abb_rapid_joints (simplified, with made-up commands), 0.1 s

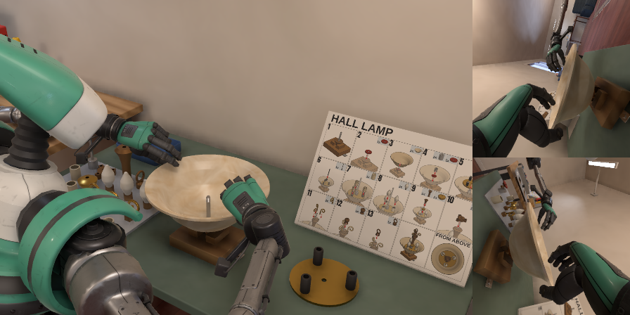R joints 105 107 -87 137 159 -29 -111, 469 -204 897, 67 38 -63, -2 87 50, 47, tips 15 16 124, 21 79 125, 4 77 125, -12 74 122, -28 78 110. L joints 92 79 -73 135 123 -18 -73, 491 67 897, 61 -47 -64, 14 86 -49, 47, tips 15 -16 124, 24 -78 125, 6 -77 125, -10 -41 61, -22 -39 55. Torso joints 94. Base. Camera -200 -813 1504, 64 61 -47, 69 -72 1
T_ROB_R: MoveAbsJ [105.1,107.0,-87.4,136.5,159.2,-29.1,-110.8], v10, fine, tool0;
T_ROB_R: g_MoveTo 46.9;
T_ROB_R: Set_thumb [14.9,16.1,124.5];
T_ROB_R: Set_index [21.4,78.5,125.3];
T_ROB_R: Set_middle [4.5,77.4,125.2];
T_ROB_R: Set_ring [-11.6,73.6,121.6];
T_ROB_R: Set_little [-27.7,78.2,109.8];
T_ROB_L: MoveAbsJ [92.1,79.4,-72.8,135.2,122.6,-17.6,-73.2], v10, fine, tool0;
T_ROB_L: g_MoveTo 46.9;
T_ROB_L: Set_thumb [14.9,-15.7,124.4];
T_ROB_L: Set_index [23.6,-77.8,125.4];
T_ROB_L: Set_middle [6.1,-77.4,125.4];
T_ROB_L: Set_ring [-10.1,-41.3,61.0];
T_ROB_L: Set_little [-21.6,-39.4,55.4];
Set_torso [93.6];
Set_base [0.0,0.0,0.0];

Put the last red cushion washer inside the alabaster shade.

T_ROB_R: MoveAbsJ [108.5,108.8,-89.0,137.3,157.3,-30.9,-107.9], v150, fine, tool0;
T_ROB_R: g_MoveTo 50.2;
T_ROB_R: Set_thumb [14.8,14.1,124.7];
T_ROB_R: Set_index [20.6,79.2,125.2];
T_ROB_R: Set_middle [4.5,79.4,125.3];
T_ROB_R: Set_ring [-12.6,79.7,121.3];
T_ROB_R: Set_little [-27.1,81.5,109.6];
T_ROB_L: MoveAbsJ [92.1,81.4,-71.5,136.4,125.1,-18.5,-74.4], v80, fine, tool0;
T_ROB_L: g_MoveTo 49.6;
T_ROB_L: Set_thumb [15.2,-14.2,124.7];
T_ROB_L: Set_index [23.4,-79.0,125.3];
T_ROB_L: Set_middle [6.1,-78.9,125.4];
T_ROB_L: Set_ring [-10.1,-40.3,66.0];
T_ROB_L: Set_little [-20.6,-38.6,59.5];
Set_base [-0.1,0.2,0.0];
